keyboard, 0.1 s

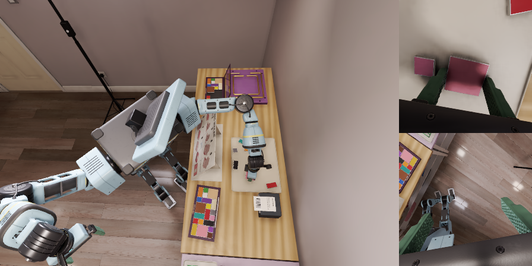R -438 780 42, 0 100 0, -73 0 -69, 110. L 216 1290 452, 0 100 0, -25 0 -97, 59. Base. Camera 1310, -6 86 51, 100 7 0

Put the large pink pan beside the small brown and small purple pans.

L> d1 r8 w2 x5
